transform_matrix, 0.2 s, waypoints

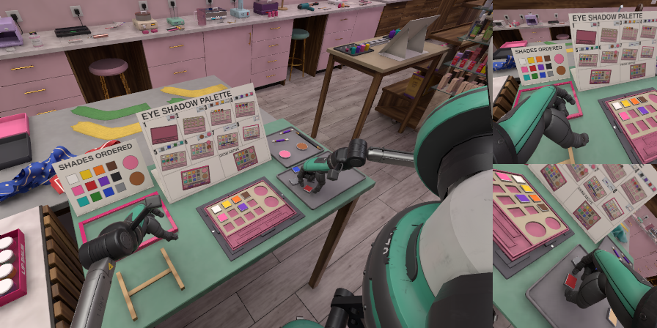R 304 -385 21, 0 0 -100, 99 -13 0, 20, tips 15 22 124, 15 70 125, 7 43 74, -10 40 66, -21 39 59. L 539 31 107, -20 -53 -82, -94 35 0, 45, tips 15 -6 124, 15 -87 126, 6 -44 74, -10 -40 66, -22 -39 59. Base. Camera 171 262 658, 39 -65 -66, -85 -53 3
right matrix: 0.128 0.992 -0.002 0.304 0.992 -0.128 0.002 -0.385 0.001 -0.003 -1.000 0.021; gripper: 0.020; thumb: 0.015 0.022 0.124; index: 0.015 0.070 0.125; middle: 0.007 0.043 0.074; ring: -0.010 0.040 0.066; little: -0.021 0.039 0.059
left matrix: -0.290 -0.935 -0.204 0.539 -0.767 0.354 -0.534 0.031 0.572 0.001 -0.820 0.107; gripper: 0.045; thumb: 0.015 -0.006 0.124; index: 0.015 -0.087 0.126; middle: 0.006 -0.044 0.074; ring: -0.010 -0.040 0.066; little: -0.022 -0.039 0.059
base: 0.000 0.000 0.000

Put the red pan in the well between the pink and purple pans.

right matrix: 0.128 0.992 -0.002 0.304 0.992 -0.128 0.001 -0.386 0.001 -0.002 -1.000 0.017
left index: 0.015 -0.088 0.126; little: -0.021 -0.039 0.059
